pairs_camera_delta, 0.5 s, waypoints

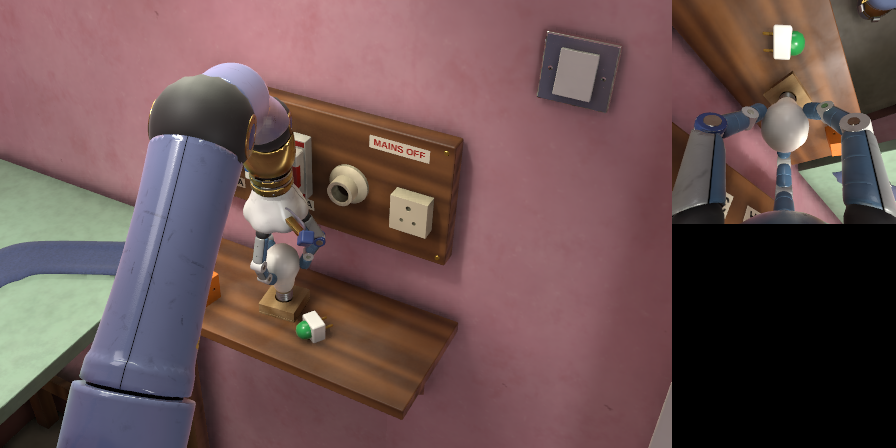R -80 57 1233, 5 75 66, -100 5 2, 48, tips 0 -30 146, 28 16 147, -29 17 146. Camera 1672, 0 -80 -60

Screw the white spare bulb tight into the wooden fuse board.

position x=+1 y=-33 z=-33 rotation rx=+6.5 ry=-2.0 rz=-2.1 grip=-15 thumb thumb_x=+0 thumb_y=+13 thumb_z=-4 index index_x=-17 index_y=-11 index_z=-6 middle middle_x=+16 middle_y=-9 middle_z=-6
